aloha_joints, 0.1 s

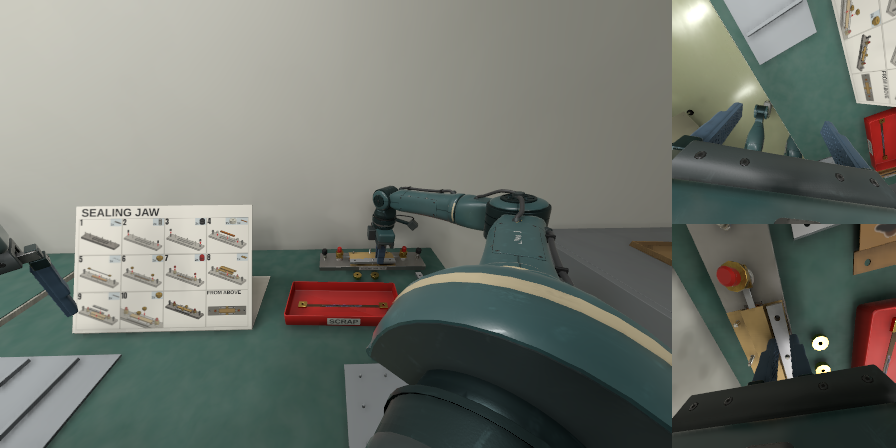R joints 55 92 -65 80 92 -79 128, 348 -625 872, 1 -1 -100, -64 77 -2, 17. L joints 113 17 -92 79 -69 98 -117, 479 43 1088, 0 0 -100, 0 -100 0, 110. Torso joints 353. Base. Head -51 28. Camera 86 -71 1310, 55 -69 -47, -78 -63 0
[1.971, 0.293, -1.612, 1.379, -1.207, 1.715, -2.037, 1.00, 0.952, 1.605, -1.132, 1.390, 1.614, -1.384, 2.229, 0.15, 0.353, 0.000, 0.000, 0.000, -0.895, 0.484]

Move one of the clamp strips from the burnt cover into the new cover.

[1.971, 0.293, -1.612, 1.379, -1.207, 1.715, -2.037, 1.00, 0.952, 1.605, -1.132, 1.390, 1.614, -1.384, 2.229, 0.29, 0.353, 0.000, 0.000, 0.000, -0.894, 0.484]
